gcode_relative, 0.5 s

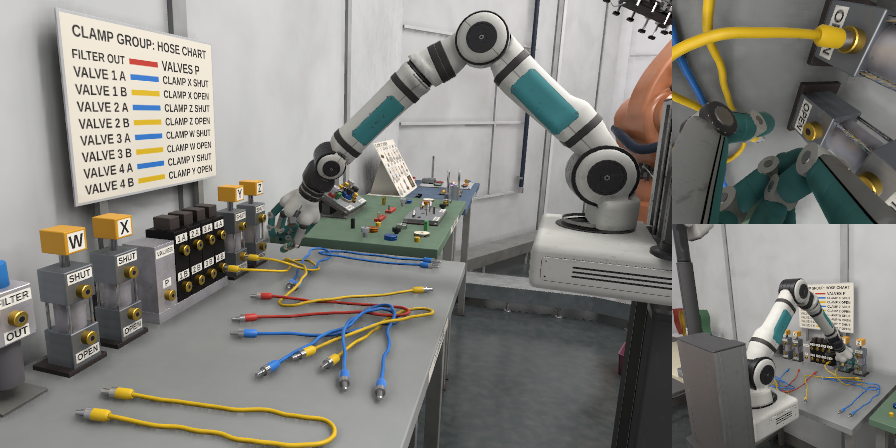R 760 61 76, 56 -7 -83, 65 -59 48, 30, tips 0 -26 147, -20 7 93, 16 21 146, -9 13 147, 12 4 124. Base. Camera 123 1132 393, 40 -89 -22, -91 -42 1

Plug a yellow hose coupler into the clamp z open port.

G91 G1 X-34.7 Y-1.0 Z19.1
